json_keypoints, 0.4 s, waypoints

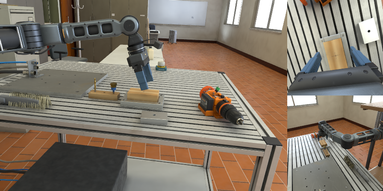R 761 -482 91, -2 -33 -95, -99 17 -4, 94. Camera -102 -499 343, 94 3 -33, 5 -100 4
{"arm": {"points": [763.9, -443.4, 204.3, 817.3, -492.0, 92.9, 705.3, -472.8, 88.8]}}

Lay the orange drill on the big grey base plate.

{"arm": {"points": [720.3, -537.7, 233.6, 765.9, -601.0, 129.2, 685.0, -542.9, 108.2]}}
